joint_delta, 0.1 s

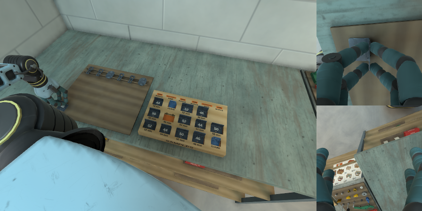R joints 104 91 -76 123 106 -113 -54, 332 -370 323, 0 0 -100, 0 100 0, 112, tips 19 -66 131, 19 66 131, -19 66 131, -19 -66 131. L joints 99 128 -117 95 -97 67 -15, 173 642 45, 7 2 -100, 96 27 7, 0, tips 18 8 132, 19 -8 132, -19 -7 132, -19 8 132. Torso joints 716. Base. Head 36 56. Camera 108 42 604, 45 33 -83, 59 -81 0

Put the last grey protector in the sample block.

Rt500500500i500500500r500500500 L500500501500501501500500t500489494i500519490m500516491r500485491 B500500500
